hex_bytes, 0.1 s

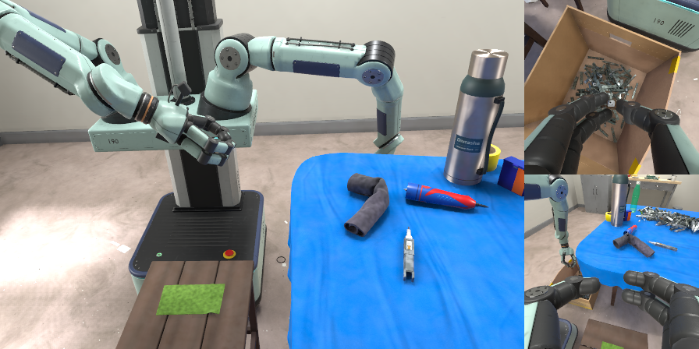R -97 396 787, 83 55 10, 11 0 -99, 32, tips 0 -28 158, 15 27 160, -15 26 160. L 313 904 1210, -30 95 -12, -39 -1 92, 6, tips 0 17 176, 15 -14 178, -15 -10 178. Camera 1277, -3 52 86, 100 7 0

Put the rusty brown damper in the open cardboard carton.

791803847800800800C968008008008008008008008008007DB7FF877800800800FFF800800800800800800800800800
